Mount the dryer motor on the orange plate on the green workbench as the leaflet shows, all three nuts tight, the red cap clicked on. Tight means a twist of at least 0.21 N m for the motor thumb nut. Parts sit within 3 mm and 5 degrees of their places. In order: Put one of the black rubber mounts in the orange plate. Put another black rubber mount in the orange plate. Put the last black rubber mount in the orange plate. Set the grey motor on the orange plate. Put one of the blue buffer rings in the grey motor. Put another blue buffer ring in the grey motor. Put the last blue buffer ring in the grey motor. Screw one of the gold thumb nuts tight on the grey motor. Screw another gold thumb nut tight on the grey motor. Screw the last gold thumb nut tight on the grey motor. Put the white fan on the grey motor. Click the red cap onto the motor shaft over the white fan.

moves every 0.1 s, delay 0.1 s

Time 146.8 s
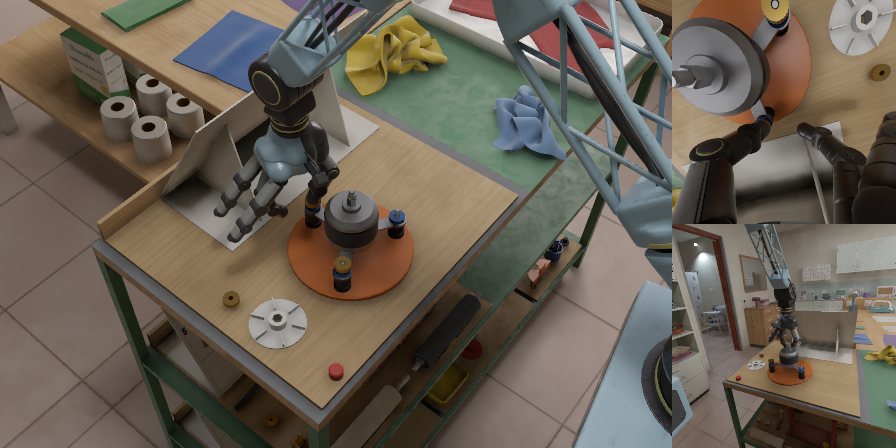C550 R482749473501600501412502452035t500470676i530625657m500528678r470625657e536592422

R516497497499459501500t500499500
R514500498499458501500
R509503499500467501500
R503508498500481500500
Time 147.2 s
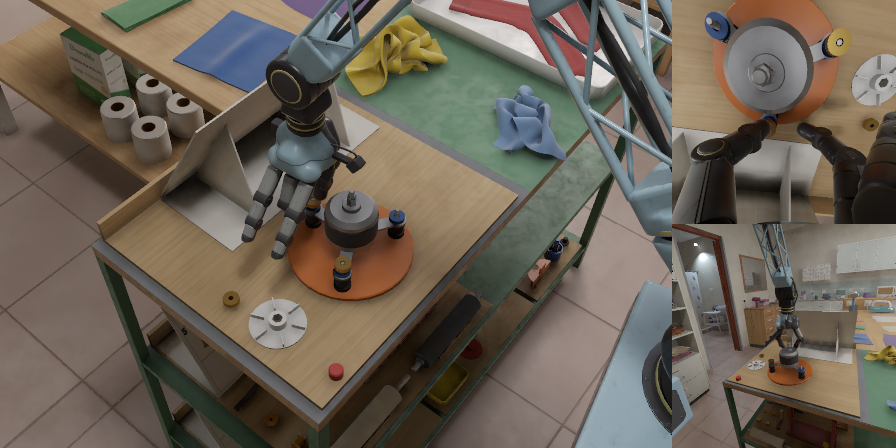C550 R487748472500600500448500414035t500470676i530625657m500528678r470625657e545589428

R500511498500496500500
R494511498499514500500
R489513497499528500500
R486512497498535500500
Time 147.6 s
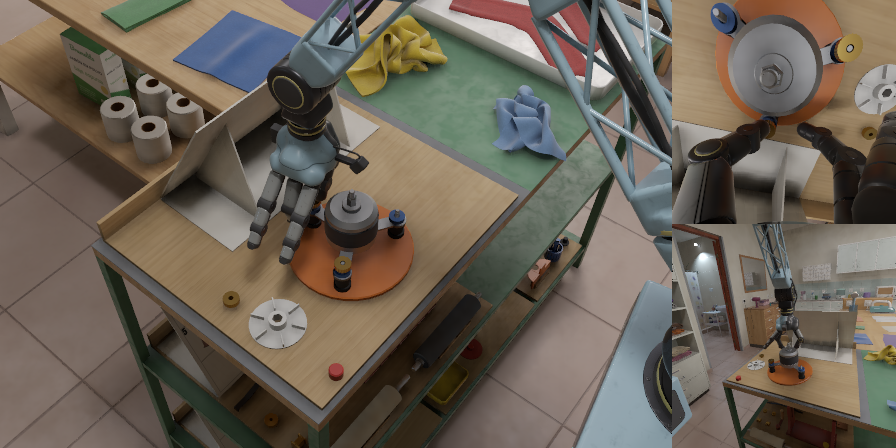C550 R486749472500600502446502416036t500468675i530625657m500528678r470625657e545590428

R485512498498536501500t500501501
R486512502498536502500
R487511503498533502500
R496507502497515502500e495506502
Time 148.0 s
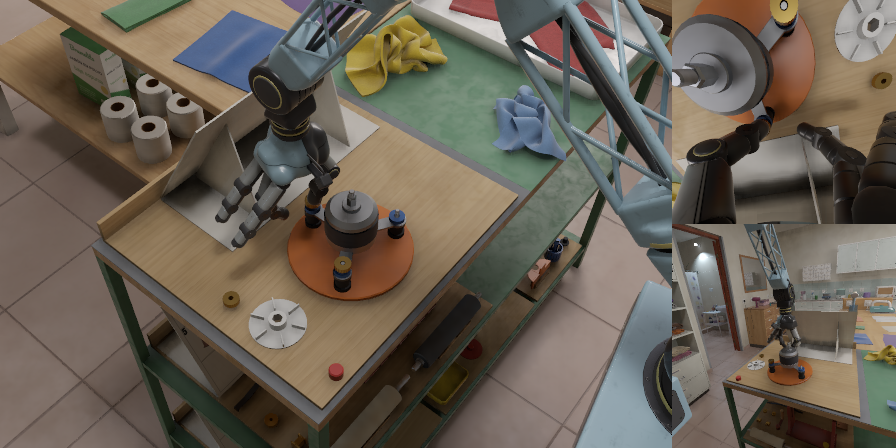C550 R481749473502600502412503453037t500468675i530625657m500528678r470625657e536591422

R505502501498497502500e508499507
R507498500499491503500t500503501e514495508
R507494501499489502500
R511495507499477501500t500499501
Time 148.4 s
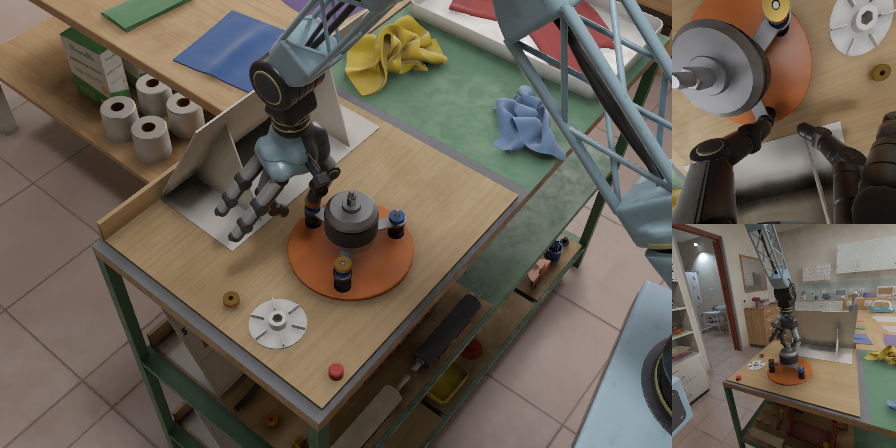C550 R482748473501600501412501453035t500470676i530625657m500528678r470625657e536591422

R516498513499462501500t500499500
R515500513499467501500
R507499507499484501500
R500500500500496500500
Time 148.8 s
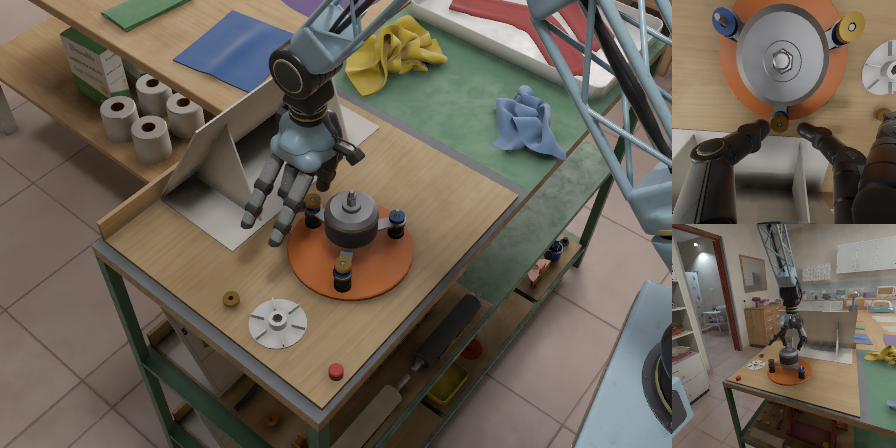C550 R488747478500600500440500420035t500469676i530625657m500528678r470625657e545590429

hold
hold
hold
hold
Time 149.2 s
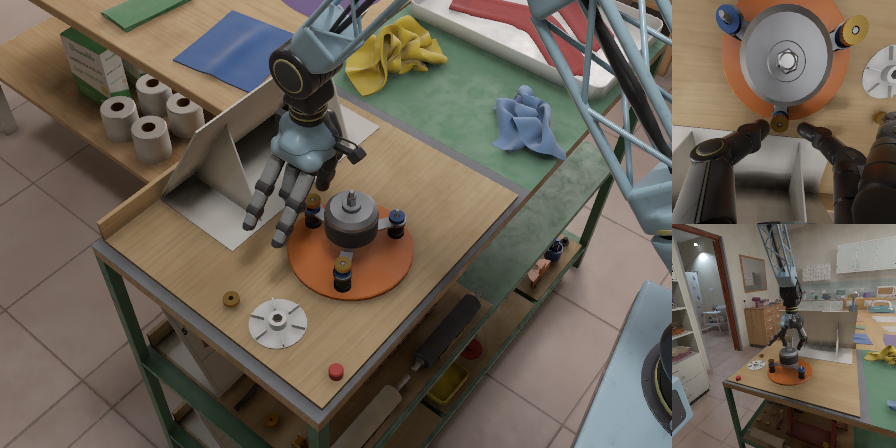C550 R487747477500600500441500419035t500469676i530625657m500528678r470625657e545590430

R500500498500498500500
R500501489500489500500
R500502481500481500500
R501506485500485500500
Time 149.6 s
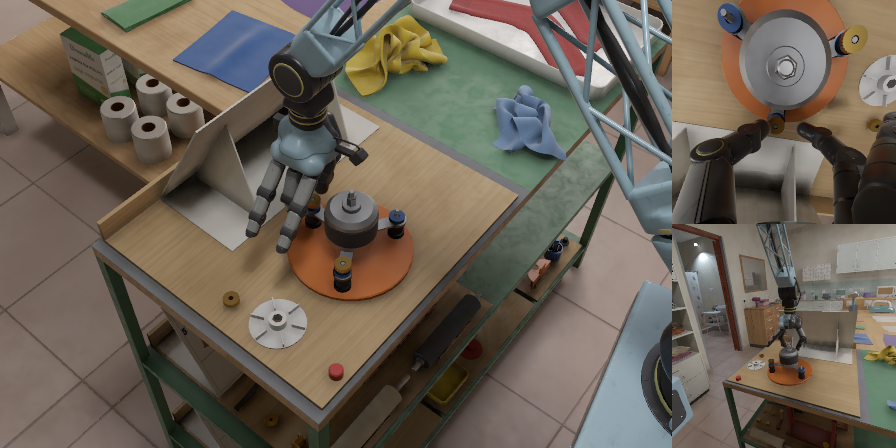C550 R487748474500600500450500414035t500469676i530625657m500528678r470625657e546590429

R500511494500496500500
R496511499499514500500
R490512497499528500500
R487512497498535500500
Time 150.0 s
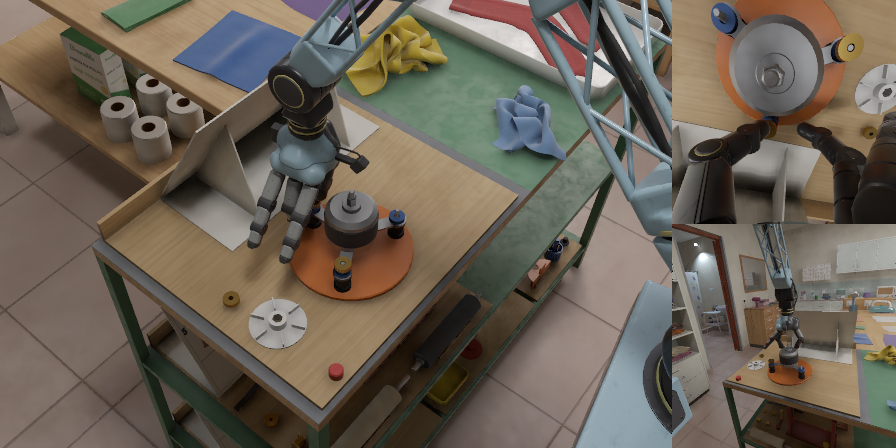C550 R487749472500600502445501416036t500468675i530625657m500528678r470625657e545590428

R486512498498536501500
R486512501498536501500
R487511503498532502500t500502501e483511496
R496507501498515502500
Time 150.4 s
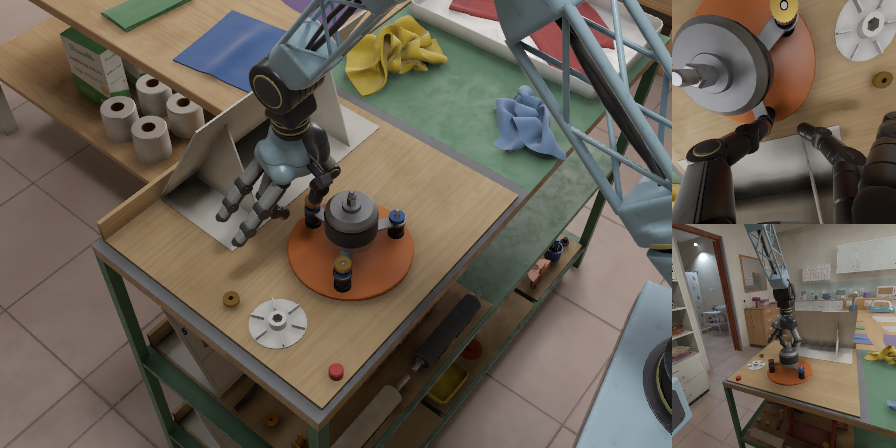C550 R481749473502600502411503454037t500467675i530625657m500528678r470625657e536591422

R506502500498496502500
R509498499498490502500
R507494499498489502500
R510494499498475502500
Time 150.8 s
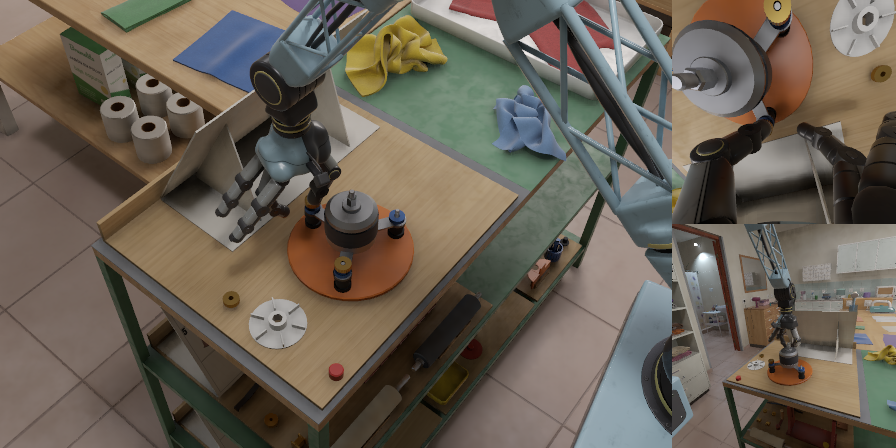C550 R482748473501600501412502452035t500470676i530625657m500528678r470625657e536591421

R515497499499459501500
R514500499500458501500
R508503497500466500500
R503508498500481500500
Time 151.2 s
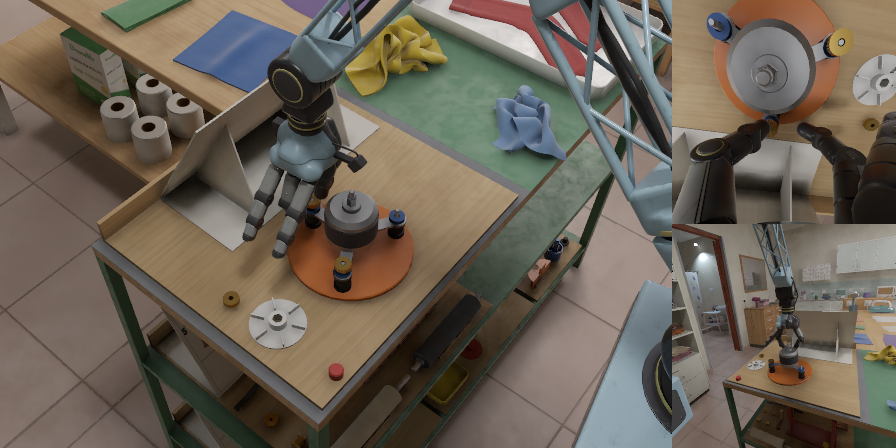C550 R487747472500600501448500414035t500469676i530625657m500528678r470625657e545589427

R500511499499496500500
R495510499499514500500
R489511497499528500500
R485511497499535500500
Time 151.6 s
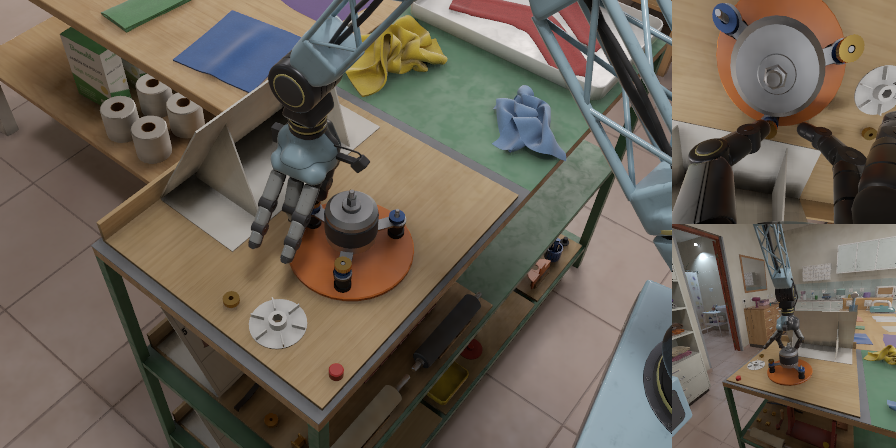C550 R487749472500600501446501416036t500468675i530625657m500528678r470625657e545590429

R484511499498537501500
R485511502498537501500e479512493
R487511504498532502500e482511495
R495507501498515502500e496505501
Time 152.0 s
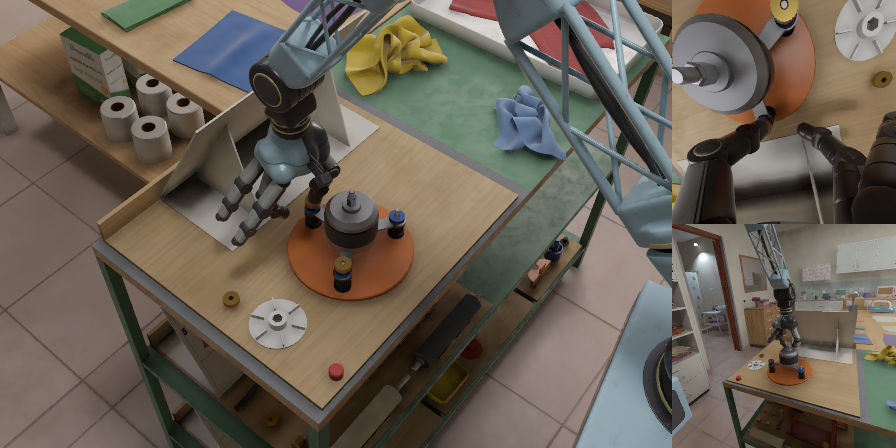C550 R481749473502600502411503454037t500468675i530625657m500528678r470625657e535592422

R505502499498497502500
R509498499498491502500
R508494500499490502500
R512495506499477502500
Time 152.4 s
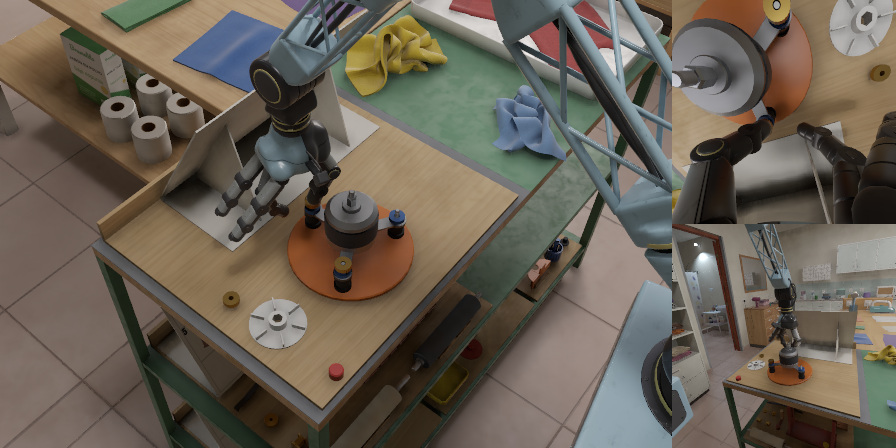C550 R482748473501600500412501453035t500470676i530625657m500528678r470625657e535591421

R518498513499462501500
R517501514500466500500
R507501507500484500500
hold
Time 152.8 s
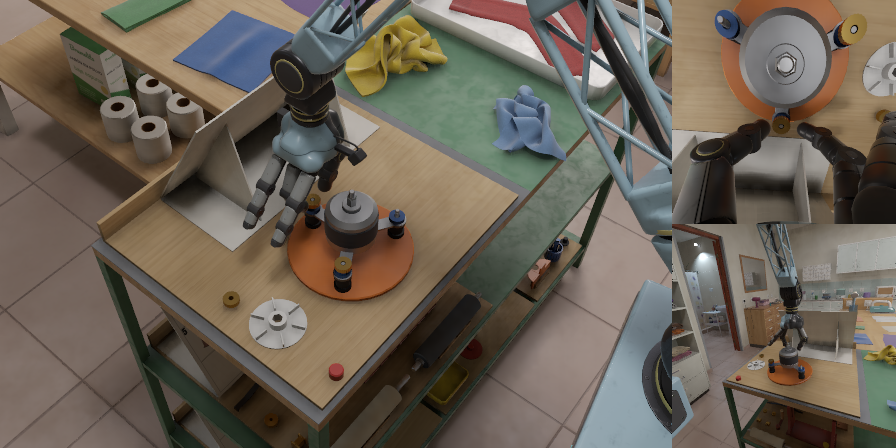C550 R488748477500600500440501420035t500469676i530625657m500528678r470625657e545590429

hold
hold
hold
R500500498500498500500
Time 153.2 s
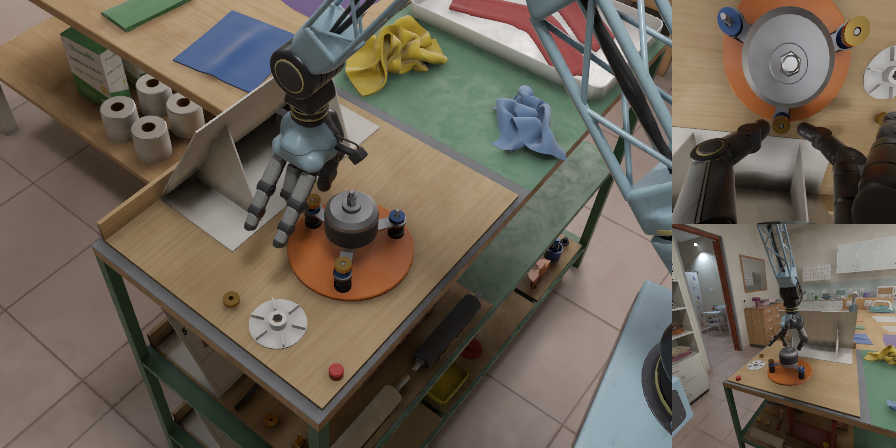C550 R488748477500600500440500420035t500469676i530625657m500528678r470625657e545590429

R499500489500489500500
R497502480500481501500
R497506484500485501500
R498510494500496500500
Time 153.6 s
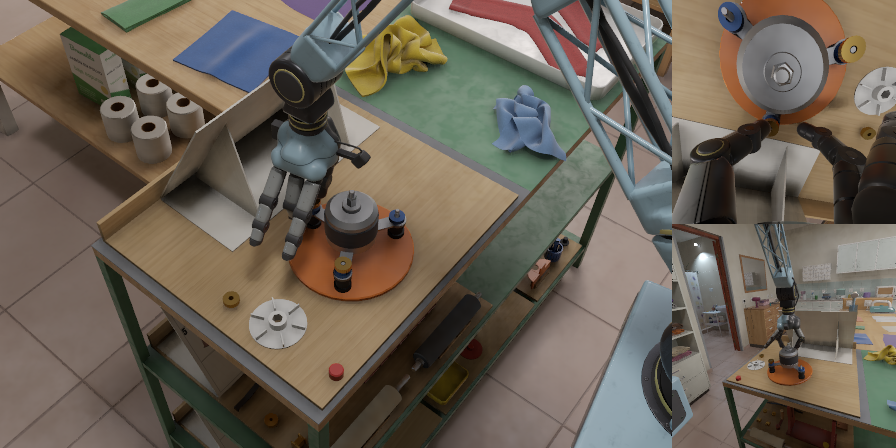C550 R487748472500600500456500410035t500469676i530625657m500528678r470625657e546589429

R494511499499513500500
R488512497499528500500
R485512498499534500500
R485512500498535501500
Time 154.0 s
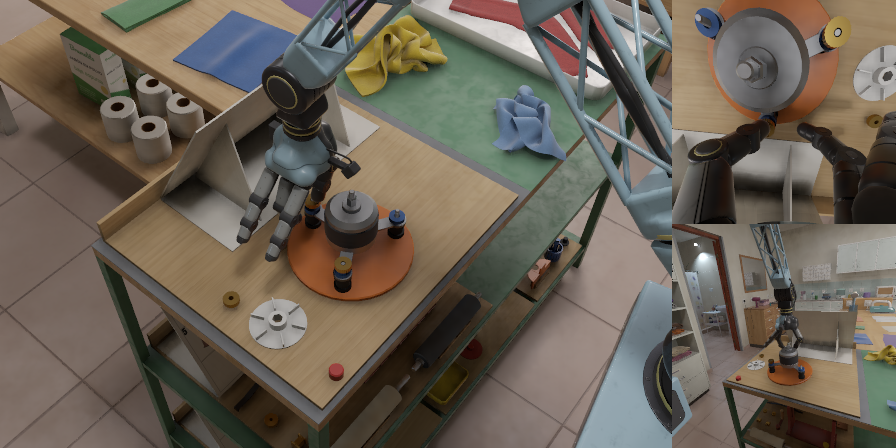C550 R484749472501600502435502424037t500468675i530625657m500528678r470625657e542590426

R486511503498536502500
R488510504498532502500
R495506501498514502500e496505501
R504502499498497502500e508498507
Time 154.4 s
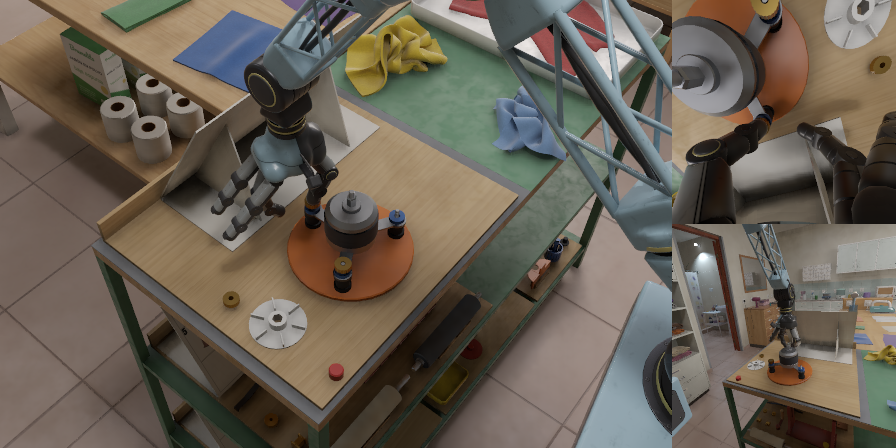C550 R480749473502600502408503461039t500465676i530625657m500528678r470625657e533592421

R508498499498491503500e514494509
R507495499498489503500
R510495498498475501500
R515497497499459500500
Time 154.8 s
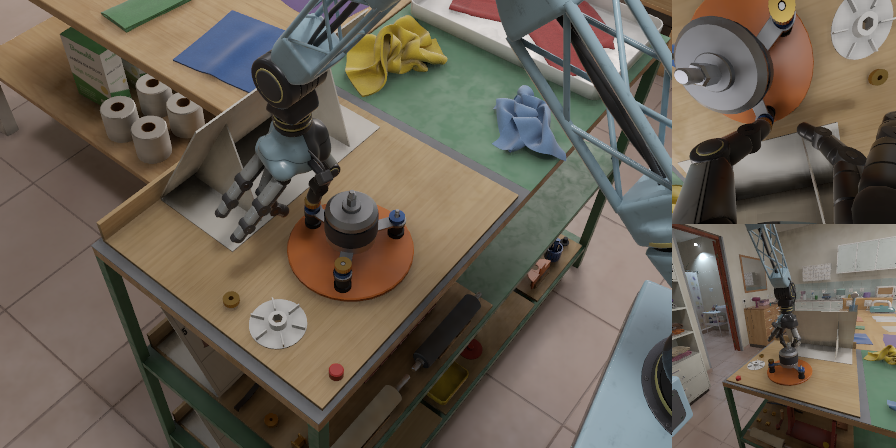C550 R482748473500600501416501446035t500469676i530625657m500528678r470625657e536590422

R514500498500458501500
R509502498500466501500
R504507498499481500500
R500511499499496500500
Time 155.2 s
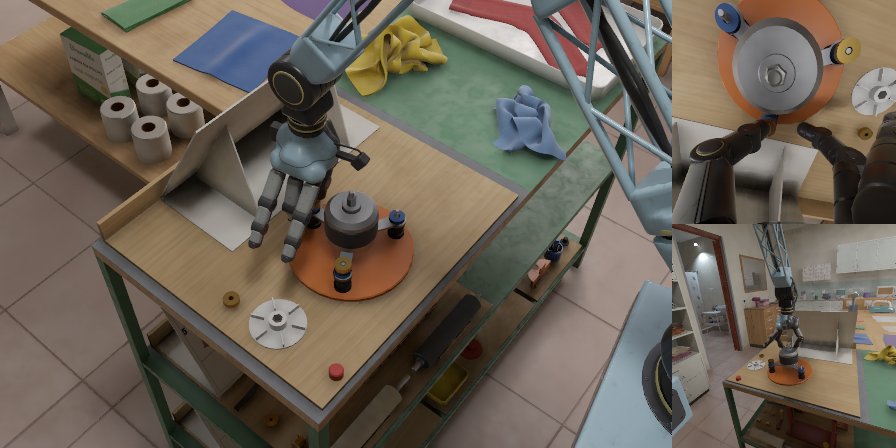C550 R487748472500600500457500410035t500469676i530625657m500528678r470625657e545589428

R495511499500514500500
R489512497500529500500
R485512498499535500500
R485511500498536501500
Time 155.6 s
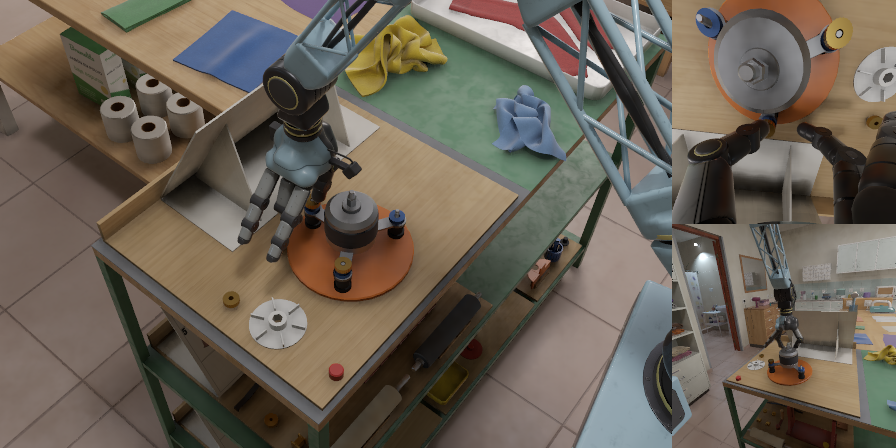C550 R485749472501600502435502424037t500468675i530625657m500528678r470625657e542590426

R486512502498536501500
R487511503498533502500
R495507501498515502500
R505502500498497503500e509498506
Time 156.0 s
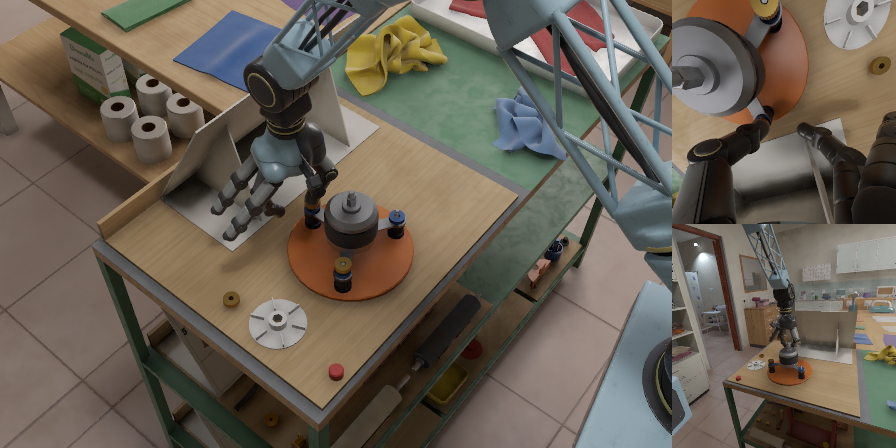C550 R480749473502600502408503461037t500468675i530625657m500528678r470625657e533592420

R509497500498491503500
R507494500499490502500
R510495507499477501500
R516499515499462501500
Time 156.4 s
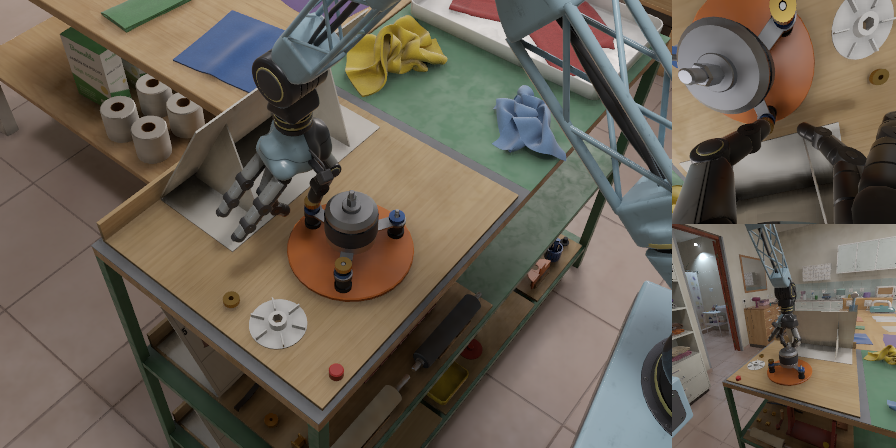C550 R482747473501600501415501447035t500469676i530625657m500528678r470625657e536591421

R515501515499467501500
R507500507500484500500
R500500499500496500500
hold
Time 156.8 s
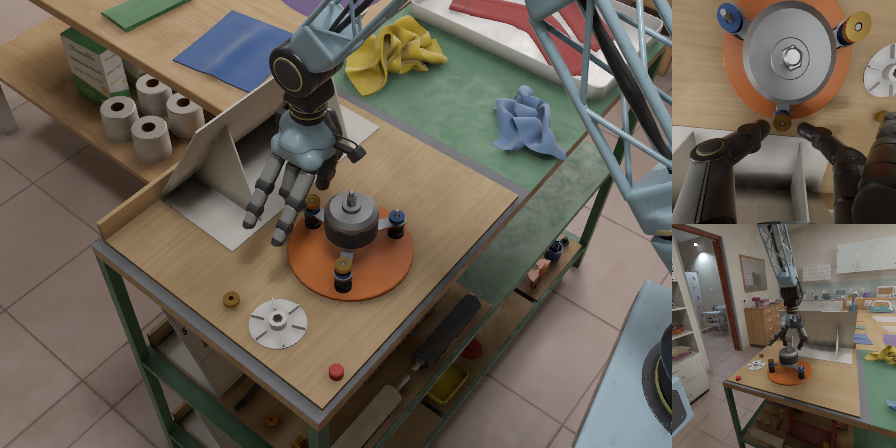C550 R487747478500600500441500419035t500469676i530625657m500528678r470625657e544590429

hold
hold
hold
hold
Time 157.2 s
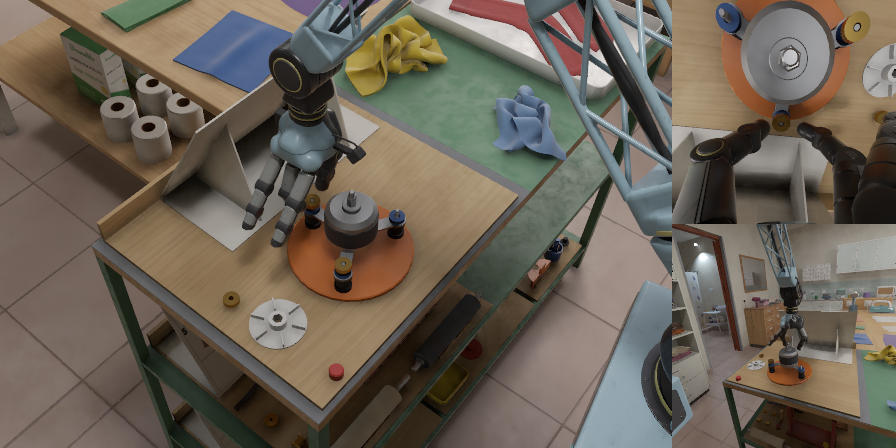C550 R487748478500600500440500420035t500469676i530625657m500528678r470625657e545590429

R500500499500498500500
R500501487500489500500
R499503477500481500500
R499507481500485500500
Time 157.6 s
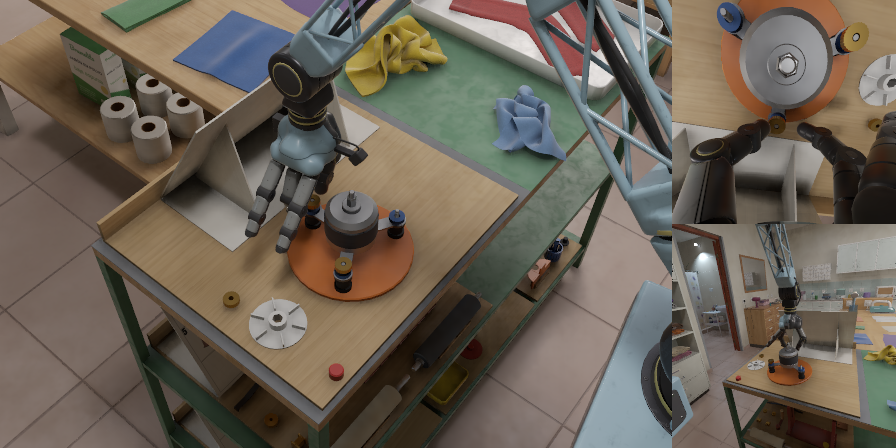C550 R487748474500600500449500414035t500469676i530625657m500528678r470625657e545590429

R499510492500496500500
R495512497500513500500
R490513497499528500500
R486513497498535500500
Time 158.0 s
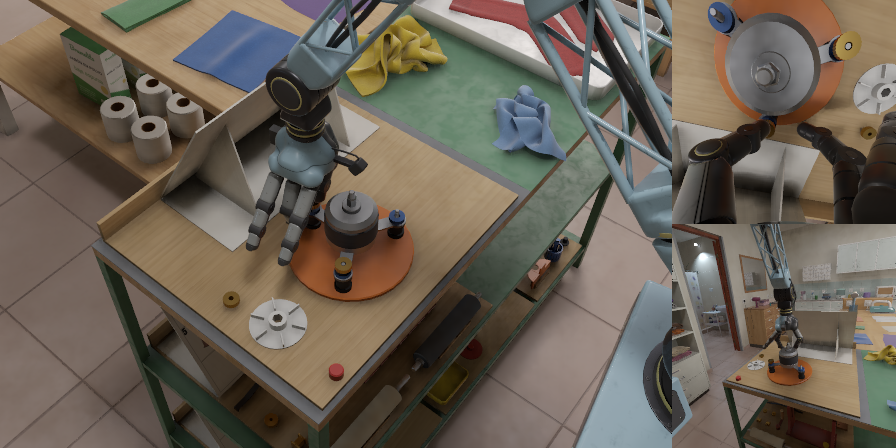C550 R486749471500600502446502416036t500469675i530625657m500528678r470625657e543589427

R485512499498536501500
R485512502498536502500
R488511504498532502500
R496508502497515502500
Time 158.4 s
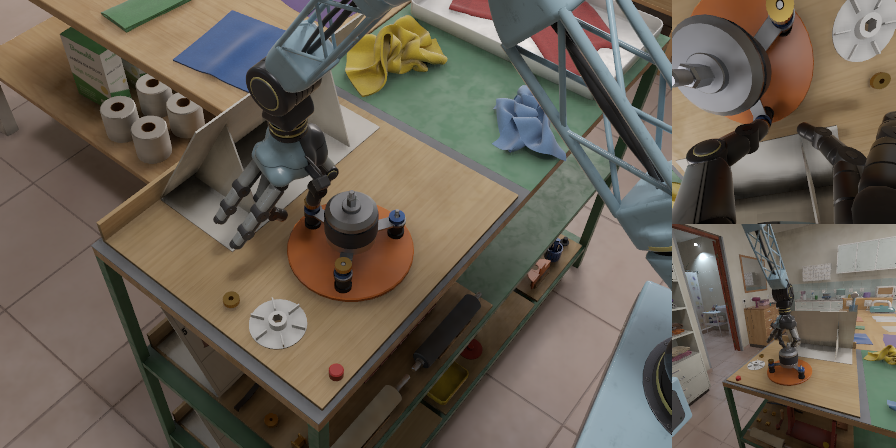C550 R480749472502600503411503454038t500467675i530625657m500528678r470625657e534592420

R505503501497497503500
R508499500498491503500
R507495499499489503500e513492505
R509495498499475502500
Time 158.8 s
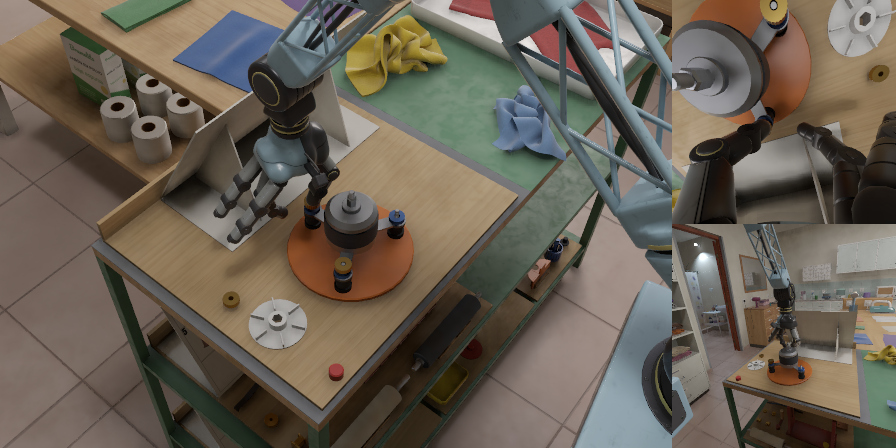C550 R481749472501600501412502452035t500469676i530625657m500528678r470625657e535591421

R515497498499459501500
R514500499499458500500
R509503498499466500500
R503507497500481500500
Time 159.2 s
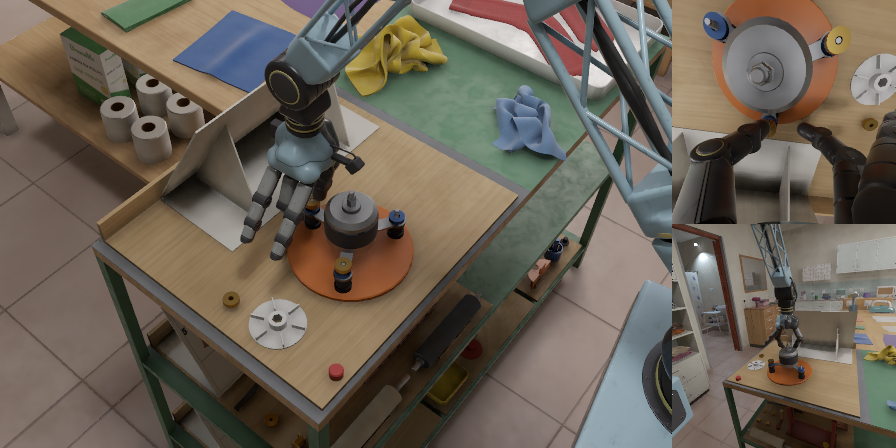C550 R487748471500600500448500414035t500469676i530625657m500528678r470625657e543589426

R501511499500496500500
R495511499500514500500
R489512497499529500500
R485512497498535501500
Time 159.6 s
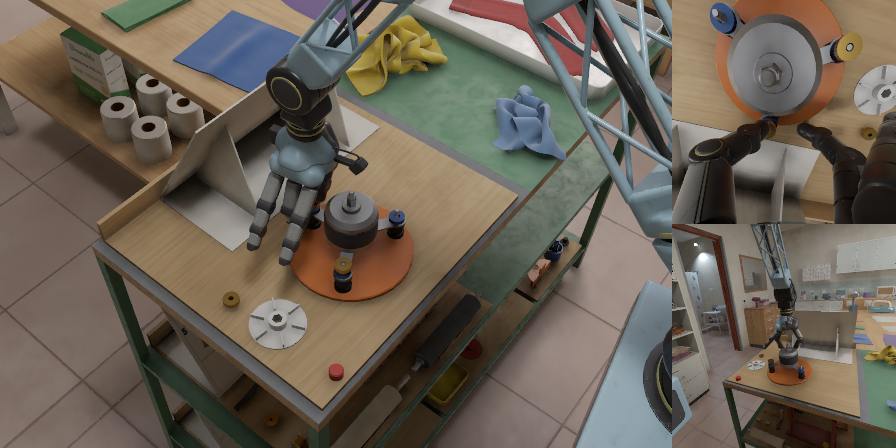C550 R486749471500600502446502416036t500469675i530625657m500528678r470625657e543589427

R485511499498536501500
R486511502498536501500
R487510503498533502500
R496506501498515503500
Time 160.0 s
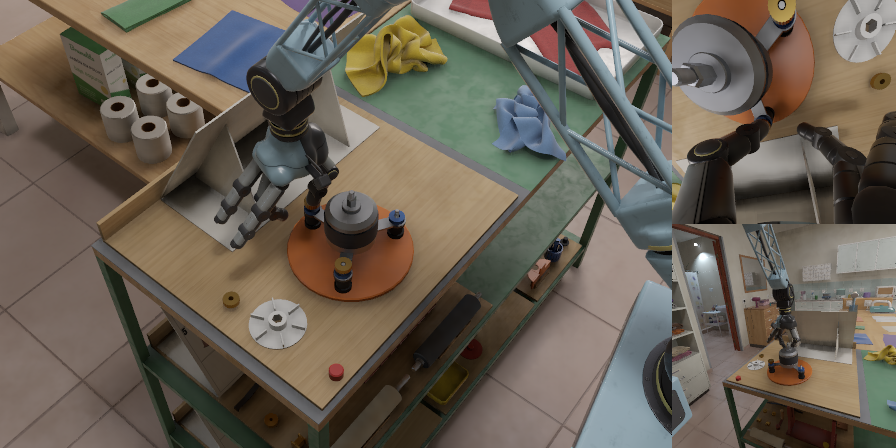C550 R481749472502600502412503453037t500467675i530625657m500528678r470625657e534591421

R506502500498497503500e508497506
R508497499498491502500e512494505
R506494500499490502500
R511494507499478501500
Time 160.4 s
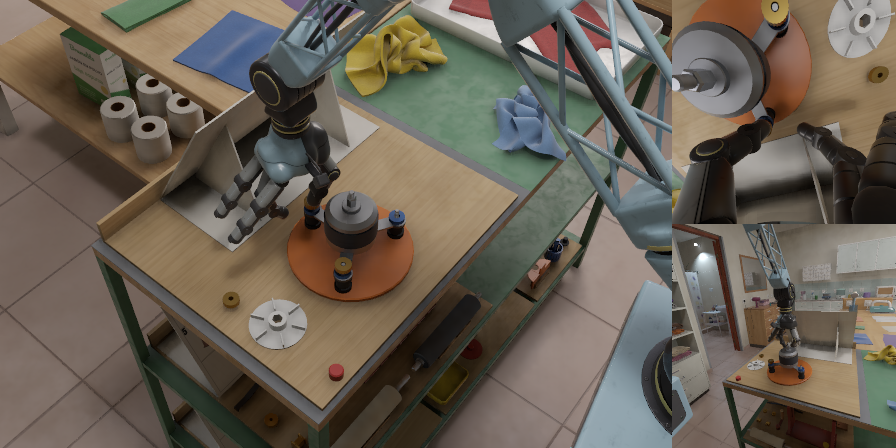C550 R482748472501600501412501452035t500469676i530625657m500528678r470625657e534591420

R518497514499463501500
R515500514499466501500
R507500507
R500500501500497500500
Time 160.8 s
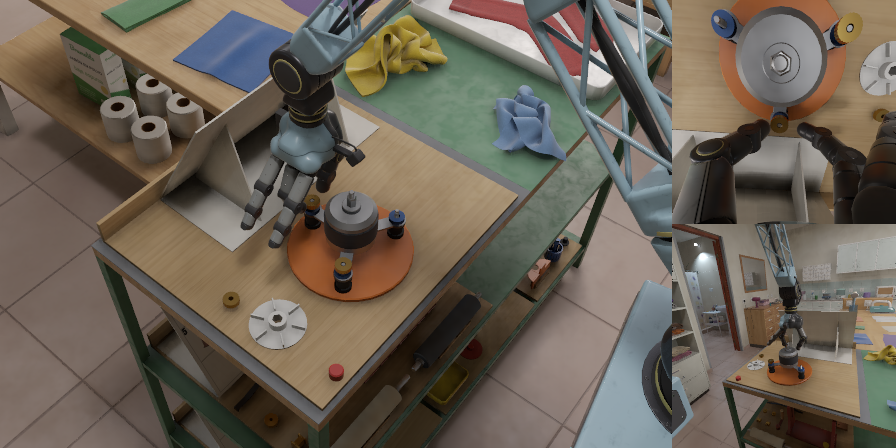C550 R488747477500600500440500420035t500469676i530625657m500528678r470625657e544590427

R499500499
R500500500500500500500
R500500500
hold
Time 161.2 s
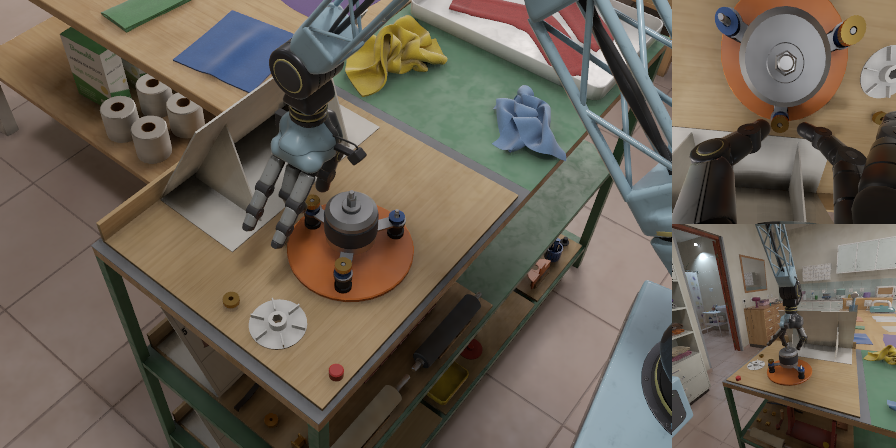C550 R487747477500600500440500420035t500469676i530625657m500528678r470625657e544590428

hold
R500500499500498500500
R499501489500489500500
R499503480500481500500
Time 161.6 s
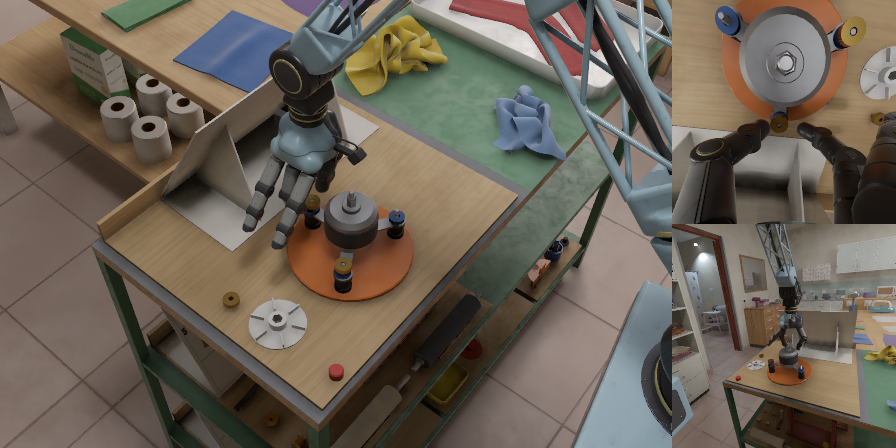C550 R487747476500600500443500418035t500469676i530625657m500528678r470625657e544590428

R499508484501485500500
R499511493500496500500
R495511498500514500500
R489512498499528500500
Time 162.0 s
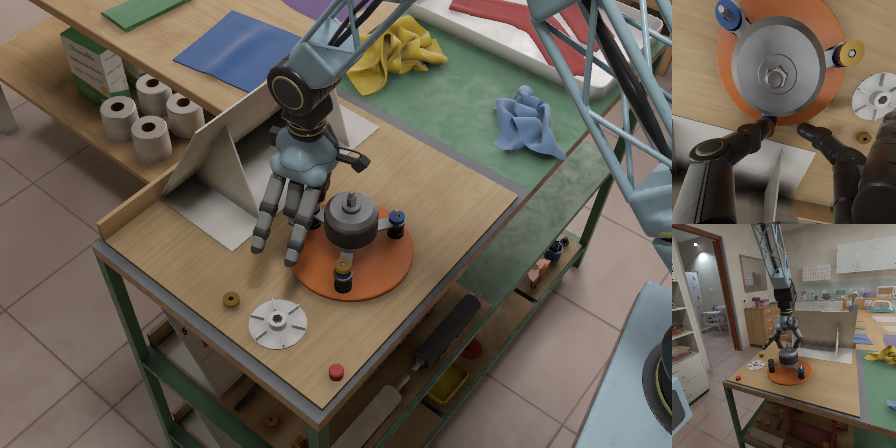C550 R487749471500600501455501411035t500469675i530625657m500528678r470625657e544589427

R485512497498534500500
R484511499498535501500
R485511502498536502500
R487510504498533502500e483511495
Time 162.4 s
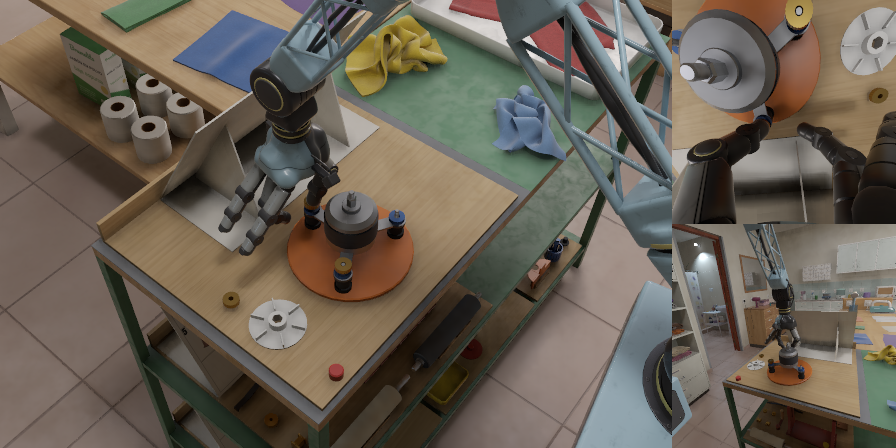C550 R481749471502600502418502443037t500468675i530625657m500528678r470625657e536591422

R496507502498515502500
R505502500499496502500
R508498499499490503500
R506494499498489502500
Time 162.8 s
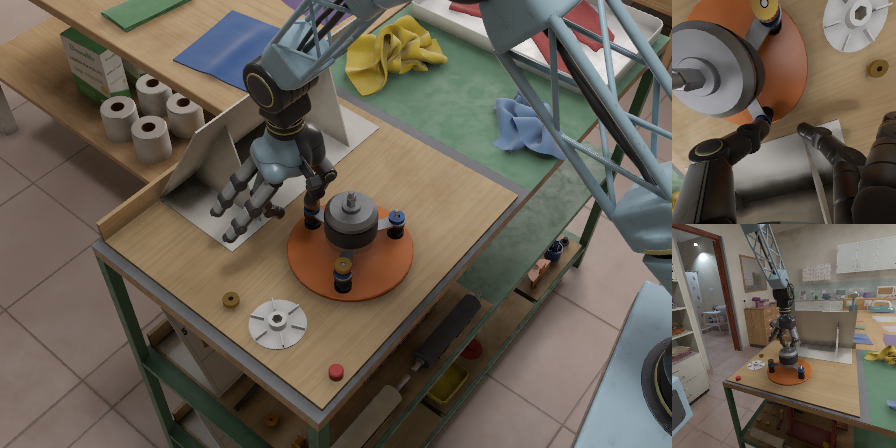C550 R480749472502600502411502455035t500469676i530625657m500528678r470625657e532592419

R510495499499475501500
R515498498499459501500
R515501498499458501500
R510503498500467500500
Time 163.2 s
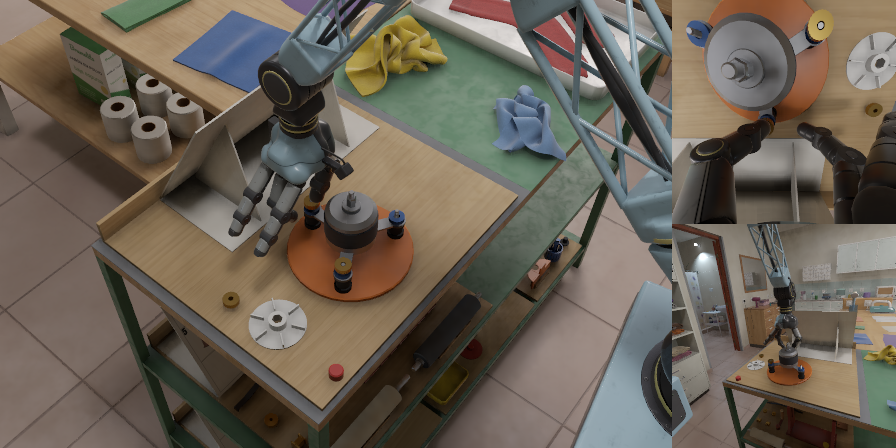C550 R485747471500600501438501422035t500469676i530625657m500528678r470625657e540589423

R504508498500481500500
R500511499500496500500
R495511500499514500500
R489512498499528500500
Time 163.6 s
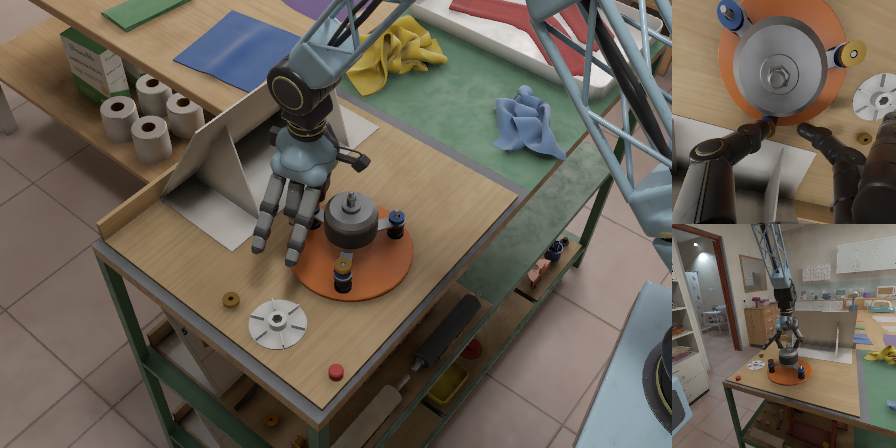C550 R487749471500600502455502411035t500470675i530625657m500528678r470625657e544589427

R486513498499535501500
R485513499498536501500
R485512501497536501500
R486511502497533502500
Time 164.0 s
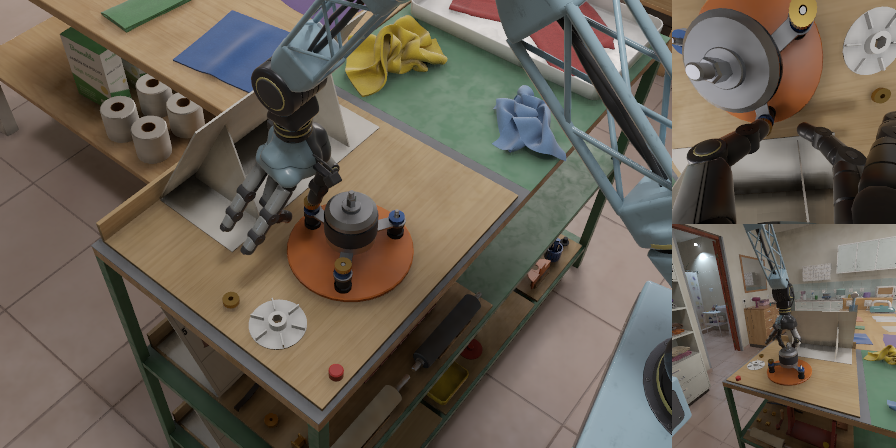C550 R482749472502600502418503443037t500468675i530625657m500528678r470625657e536591421

R495507501498515503500e495505501
R506503499498497503500e507498505
R508499498499491502500e513494507
R506495500499490502500e514494508
